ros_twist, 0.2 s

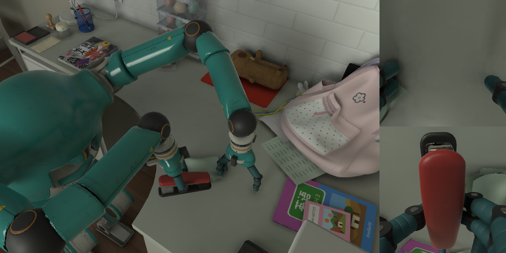R 465 117 108, 18 19 -97, -72 69 0, 15, tips 0 -17 145, 12 14 144, -12 16 146. L 567 268 22, 9 -1 -100, 99 -5 9, 101, tips 0 59 146, 12 -58 147, -12 -61 146. Camera 754 -259 829, -40 56 -73, 82 57 -1

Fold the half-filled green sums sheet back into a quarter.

right_twist: {linear: {x: 0.095, y: -0.057, z: -0.113}, angular: {x: 0.00, y: 0.00, z: 0.00}}
right_gripper: {position: 0.000}
right_thumb: {thumb_x: 0.000, thumb_y: 0.000, thumb_z: 0.000}
right_index: {index_x: 0.000, index_y: 0.000, index_z: 0.000}
right_middle: {middle_x: 0.000, middle_y: 0.000, middle_z: 0.000}
left_twist: {linear: {x: 0.000, y: 0.000, z: 0.000}, angular: {x: 0.00, y: 0.00, z: 0.00}}
left_gripper: {position: 0.100}
left_thumb: {thumb_x: 0.000, thumb_y: 0.000, thumb_z: 0.000}
left_index: {index_x: 0.000, index_y: 0.000, index_z: 0.000}
left_middle: {middle_x: 0.000, middle_y: 0.006, middle_z: 0.000}
